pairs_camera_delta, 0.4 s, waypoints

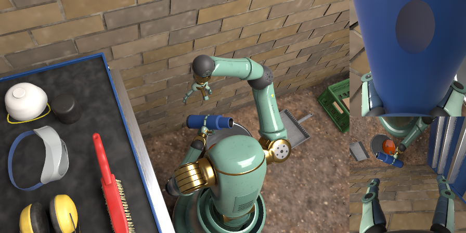R 79 -71 1005, -3 47 88, -94 29 -19, 83, tips 0 -50 96, 0 49 97. L 188 14 1480, 45 -79 41, 52 61 60, 55, tips 0 39 92, 0 -27 96. Camera 1741, 4 -46 -89

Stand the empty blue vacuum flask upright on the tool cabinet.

R: position x=+0 y=+0 z=+0 | L: position x=-7 y=-2 z=+0 rotation rx=-6.3 ry=+12.0 rz=-7.6 grip=-15 thumb thumb_x=+0 thumb_y=-47 thumb_z=-14 index index_x=+0 index_y=+48 index_z=-34
